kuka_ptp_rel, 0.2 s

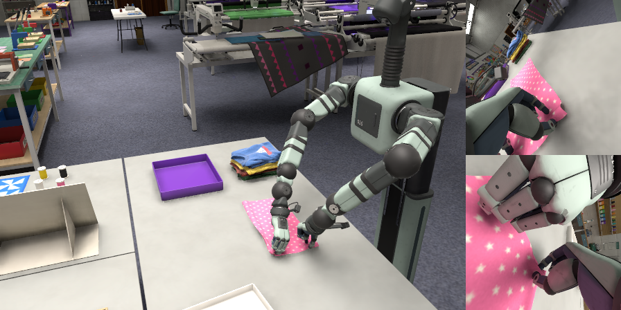R joints 82 -20 38 44 7 -9 -91, 554 177 11, 34 -3 -94, 9 100 0, 0, tips 13 31 102, 14 47 102, 5 37 60, -8 34 53. L joints 96 43 38 96 10 -22 -121, 435 179 11, 0 -1 -100, -4 100 -1, 5, tips 13 -27 103, 14 -52 104, 6 -37 60, -8 -34 53. Torso joints 780. Base. Camera 989 1164 893, -26 -86 -44, -95 30 -3

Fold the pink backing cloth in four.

R: PTP_REL {A1 0.50, A2 0.56, A3 0.08, A4 1.29, A5 -0.19, A6 0.59, A7 0.03}
R: SET_index({index_x -0.1, index_y -0.9, index_z 0.3})
R: SET_middle({middle_x 0.1, middle_y 0.0, middle_z -1.8})
L: PTP_REL {A1 0.05, A2 -0.13, A3 0.06, A4 0.28, A5 0.01, A6 0.33, A7 0.20}
L: GRIP(0.0)
L: SET_thumb({thumb_x -0.3, thumb_y -7.3, thumb_z -1.8})
L: SET_index({index_x 0.6, index_y 7.2, index_z -1.9})
L: SET_middle({middle_x 0.0, middle_y 0.0, middle_z -1.7})
